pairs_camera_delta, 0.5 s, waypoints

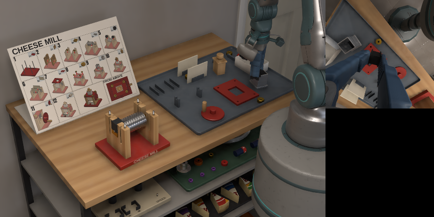R 329 -128 1932, 0 81 59, -42 54 -73, 26. Base. Camera 1165, 1 -81 -59

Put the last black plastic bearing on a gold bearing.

position x=-178 y=+33 z=-98 rotation rx=-0.5 ry=+12.4 rz=+9.5 grip=-26 | base forward=+0 left=+0 turn_left=+0.0
